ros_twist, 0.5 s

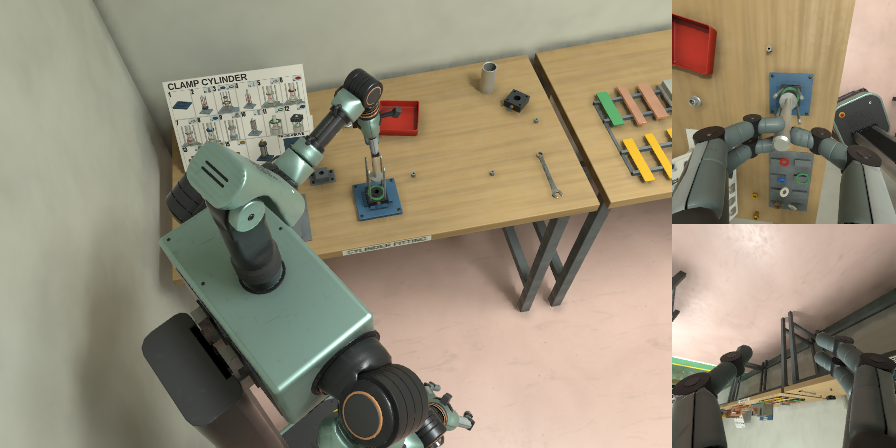R 284 -207 946, 51 12 -85, -23 97 0, 70, tips 0 -44 145, 12 43 147, -12 43 147. L 573 382 1102, 11 3 -99, -52 -85 -9, 5, tips 0 13 130, 12 -7 130, -12 -11 131. Base. Camera -69 -425 2317, 28 47 -84, 77 -63 -9

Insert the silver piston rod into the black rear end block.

right_twist: {linear: {x: 0.000, y: 0.000, z: 0.000}, angular: {x: 0.00, y: 0.00, z: 0.00}}
right_gripper: {position: 0.070}
right_thumb: {thumb_x: 0.000, thumb_y: 0.000, thumb_z: 0.000}
right_index: {index_x: 0.000, index_y: 0.000, index_z: 0.000}
right_middle: {middle_x: 0.000, middle_y: 0.000, middle_z: 0.000}
left_twist: {linear: {x: 0.004, y: -0.004, z: -0.050}, angular: {x: 0.02, y: 0.05, z: 0.00}}
left_gripper: {position: 0.000}
left_thumb: {thumb_x: 0.000, thumb_y: 0.000, thumb_z: 0.000}
left_index: {index_x: 0.000, index_y: 0.000, index_z: 0.000}
left_middle: {middle_x: 0.000, middle_y: 0.000, middle_z: 0.000}
cmd_vel: {linear: {x: 0.000, y: 0.000}, angular: {z: 0.000}}
